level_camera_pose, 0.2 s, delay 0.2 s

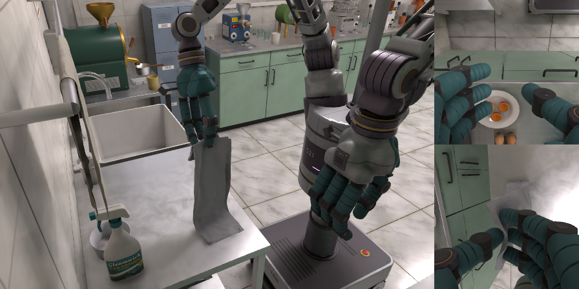R -38 504 867, 17 92 -35, -39 39 83, 1, tips 0 -19 231, 37 0 232, 0 10 235, -37 4 232. L 313 534 552, 0 100 0, 90 0 43, 50, tips 0 40 232, 37 -38 235, 0 -38 234, -37 -38 235. Camera 1695, 0 52 86, 100 0 0
R491626467517592465461539583001t500500500i500500500m500500500r500500500 L578633388500600500590500543050t500500500i500500500m500500500r500500500

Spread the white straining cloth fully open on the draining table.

R483643484513596474460529587000t500506498m500493497 Lt500499499r500499500
